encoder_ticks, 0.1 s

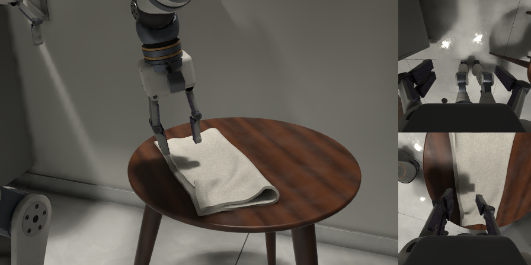R joints 130 107 32 139 -140 -65 12, 193 -385 542, 8 -12 -99, 57 -81 14, 49. L joints 131 24 65 123 88 67 -83, 329 66 653, 0 0 -100, 0 -100 0, 120. Torso joints 321. Camera -475 -666 874, 86 31 -41, 33 -94 -2
3529,3265,2410,3628,452,1305,2187,49,3539,2320,2786,3447,3050,2813,1104,120,321

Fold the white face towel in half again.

3595,3049,2353,3583,563,1362,2316,49,3538,2321,2786,3447,3051,2813,1103,120,321
